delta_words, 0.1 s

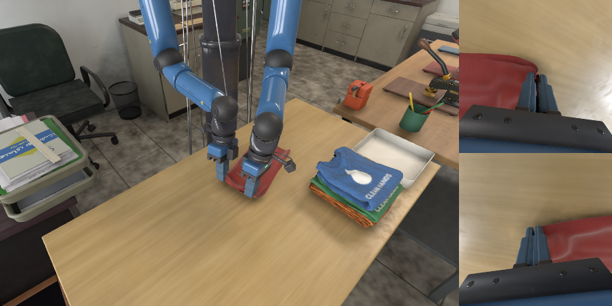R -21 615 583, -4 98 -22, 57 20 80, 2. L 67 616 520, -15 98 -14, -54 -20 -81, 8. Base. Camera 650, 0 66 75, 100 0 0

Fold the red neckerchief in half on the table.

R left 22 up 2 near 30 tipnear 3 cw 1 tipleft 3 close 2 L left 23 up 2 near 32 tipnear 3 tipleft 3 close 1 B500500500
